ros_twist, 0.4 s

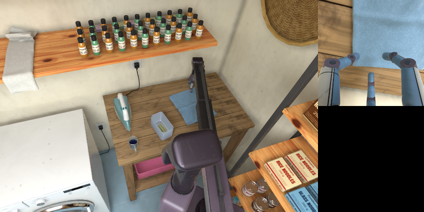R 907 388 61, -2 -7 -100, -45 89 -6, 62, tips 0 -39 147, 34 19 147, -33 20 147. Camera -288 156 1250, 59 25 -77, 44 -90 4

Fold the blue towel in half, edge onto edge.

twist: {linear: {x: 0.017, y: 0.007, z: -0.001}, angular: {x: 0.00, y: 0.01, z: 0.05}}
gripper: {position: 0.062}
thumb: {thumb_x: 0.000, thumb_y: 0.000, thumb_z: 0.000}
index: {index_x: 0.000, index_y: 0.000, index_z: 0.000}
middle: {middle_x: 0.000, middle_y: 0.000, middle_z: 0.000}
